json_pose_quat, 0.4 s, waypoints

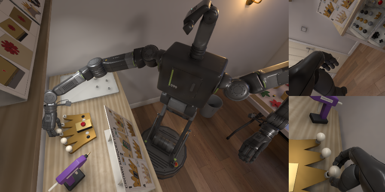R 532 -532 74, 0 0 -100, 88 47 0, 27, tips 14 25 124, 24 67 125, 7 67 125, -10 43 56, -22 42 51. L 113 434 162, 36 27 -89, -77 63 -11, 60, tips 15 -9 124, 21 -84 125, 4 -84 125, -12 -85 122, -27 -84 111. Base. Camera 632 90 896, -58 -31 -75, -53 85 5
{"right": {"position": [0.532, -0.532, 0.074], "rotation": [0.001, -0.514, -0.858, 0.001], "gripper": 0.027, "thumb": [0.014, 0.025, 0.124], "index": [0.024, 0.067, 0.125], "middle": [0.007, 0.067, 0.125], "ring": [-0.010, 0.043, 0.056], "little": [-0.022, 0.042, 0.051]}, "left": {"position": [0.113, 0.434, 0.162], "rotation": [0.226, -0.428, 0.874, 0.046], "gripper": 0.060, "thumb": [0.015, -0.009, 0.124], "index": [0.021, -0.084, 0.125], "middle": [0.004, -0.084, 0.125], "ring": [-0.012, -0.085, 0.122], "little": [-0.027, -0.084, 0.111]}, "base": [0.000, 0.000, 0.000]}

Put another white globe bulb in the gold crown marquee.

{"right": {"position": [0.532, -0.533, 0.063], "gripper": 0.012, "thumb": [0.014, 0.041, 0.120], "index": [0.023, 0.062, 0.123], "middle": [0.006, 0.056, 0.121], "little": [-0.021, 0.041, 0.052]}, "left": {"rotation": [0.225, -0.428, 0.874, 0.045], "index": [0.021, -0.084, 0.126], "ring": [-0.012, -0.086, 0.122], "little": [-0.028, -0.087, 0.109]}}
